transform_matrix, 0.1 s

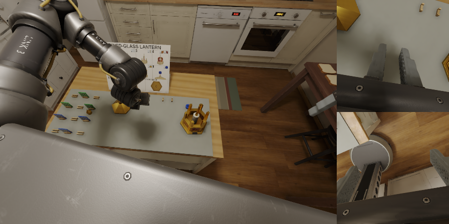R 403 -378 433, 0 0 -100, 0 -100 0, 110. L 449 243 206, 44 8 -89, 18 -98 0, 22. Base. Head 15 59. Camera 115 17 750, 49 13 -86, 26 -97 0
right matrix: 1.000 -0.001 0.000 0.403 -0.001 -1.000 0.000 -0.378 0.000 0.000 -1.000 0.433; gripper: 0.110
left matrix: 0.879 0.177 0.443 0.449 0.158 -0.984 0.079 0.243 0.450 0.001 -0.893 0.206; gripper: 0.022
base: 0.000 0.000 0.000
head: 0.260 1.033

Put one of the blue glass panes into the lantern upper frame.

right matrix: 1.000 -0.001 0.000 0.403 -0.001 -1.000 -0.001 -0.378 0.000 0.001 -1.000 0.433
left matrix: 0.808 0.434 0.398 0.443 0.390 -0.901 0.192 0.299 0.442 0.000 -0.897 0.194
head: 0.258 1.033
